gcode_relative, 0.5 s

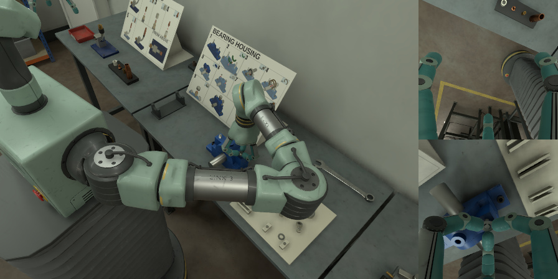R 415 -295 87, 0 0 -100, -95 -32 0, 14, tips 0 -16 132, 13 7 131, -13 7 131. L 379 555 324, 0 0 -100, 65 -76 0, 142, tips 0 82 147, 71 -41 147, -71 -41 147. Base. Camera -93 -565 792, 52 41 -75, 62 -78 0

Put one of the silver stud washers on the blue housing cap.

T1 G91 G1 X-0.2 Y0.8 Z1.4 A0.0 B0.0 C0.0 S0.0
